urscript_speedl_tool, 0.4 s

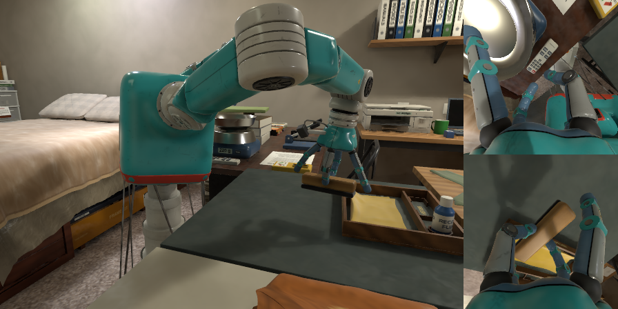R 225 206 637, -12 99 8, 57 0 82, 24, tips 0 -18 123, 76 0 122, 0 20 123, -85 0 118. L -3 69 1272, 0 100 0, 92 0 -40, 18, tips 0 16 123, 94 0 110, 0 -16 123, -93 0 111. Base. Camera 1095, 0 23 97, 100 0 0

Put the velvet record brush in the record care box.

speedl(in_tool([-0.060, 0.111, -0.014, -0.09, 0.00, 0.62]), a=5) # right
rq_move(235) # right
set_thumb([0.000, 0.000, 0.000]) # right
set_index([0.000, 0.000, 0.000]) # right
set_middle([0.000, 0.000, 0.000]) # right
set_ring([0.000, 0.000, 0.000]) # right
speedl(in_tool([0.000, 0.000, 0.000, 0.00, 0.00, 0.00]), a=5) # left
rq_move(216) # left
set_thumb([0.000, 0.000, 0.000]) # left
set_index([0.000, 0.000, 0.000]) # left
set_middle([0.000, 0.000, 0.000]) # left
set_ring([0.000, 0.000, 0.000]) # left
set_base([0.000, 0.000, 0.000])
